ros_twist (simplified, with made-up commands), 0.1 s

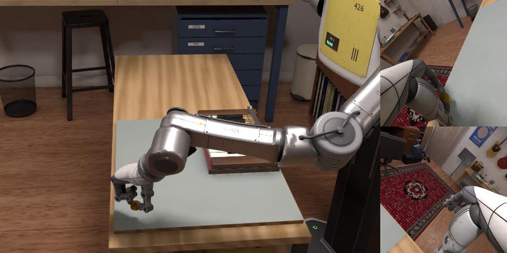R 596 -318 592, 0 0 -100, 100 0 0, 104, tips 9 -10 133, 25 112 135, 7 113 135, -11 113 131. L 802 180 55, 0 0 -100, -56 83 0, 9, tips 17 -32 122, 18 -68 124, 7 -47 70, -11 -44 62. Camera 1038 1061 810, -33 -79 -51, -93 37 3

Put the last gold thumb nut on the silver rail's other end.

right_twist: {linear: {x: 0.000, y: 0.000, z: 0.000}, angular: {x: 0.00, y: 0.00, z: 0.00}}
right_gripper: {position: 0.104}
right_thumb: {thumb_x: 0.000, thumb_y: 0.000, thumb_z: 0.000}
right_index: {index_x: 0.000, index_y: 0.000, index_z: 0.000}
right_middle: {middle_x: 0.000, middle_y: 0.000, middle_z: 0.000}
right_ring: {ring_x: 0.000, ring_y: 0.000, ring_z: 0.000}
left_twist: {linear: {x: -0.142, y: -0.098, z: 0.116}, angular: {x: -0.02, y: 0.02, z: 0.05}}
left_gripper: {position: 0.000}
left_thumb: {thumb_x: 0.000, thumb_y: 0.000, thumb_z: 0.000}
left_index: {index_x: 0.000, index_y: 0.000, index_z: 0.000}
left_middle: {middle_x: 0.000, middle_y: 0.000, middle_z: 0.000}
left_ring: {ring_x: 0.000, ring_y: 0.000, ring_z: 0.000}
